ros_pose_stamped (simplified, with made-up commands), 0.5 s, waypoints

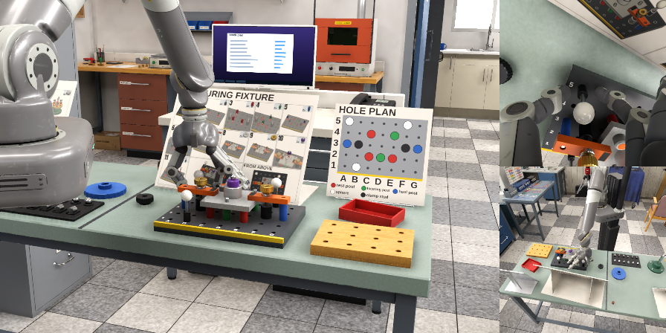R 390 442 25, 4 0 -100, 98 -18 4, 36, tips 0 -31 175, 30 116 164, 0 29 178, -30 116 164. Base. Camera 237 -870 440, 20 94 -26, 98 -21 1
pose: {position: {x: 0.3896, y: 0.4416, z: 0.0250}, orientation: {x: 0.767, y: 0.641, z: 0.014, w: 0.015}}
gripper: {position: 0.0365}
thumb: {thumb_x: 0.0000, thumb_y: -0.0311, thumb_z: 0.1751}
index: {index_x: 0.0303, index_y: 0.1161, index_z: 0.1645}
middle: {middle_x: 0.0000, middle_y: 0.0287, middle_z: 0.1777}
ring: {ring_x: -0.0303, ring_y: 0.1159, ring_z: 0.1642}
base: {forward: 0.0000, left: 0.0000, turn_left: 0.000}

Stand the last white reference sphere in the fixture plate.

pose: {position: {x: 0.3899, y: 0.4420, z: 0.0593}, orientation: {x: 0.767, y: 0.641, z: 0.014, w: 0.014}}
gripper: {position: 0.0372}
thumb: {thumb_x: 0.0000, thumb_y: -0.0313, thumb_z: 0.1761}
index: {index_x: 0.0303, index_y: 0.1204, index_z: 0.1603}
middle: {middle_x: 0.0000, middle_y: 0.0295, middle_z: 0.1777}
ring: {ring_x: -0.0303, ring_y: 0.1243, ring_z: 0.1572}
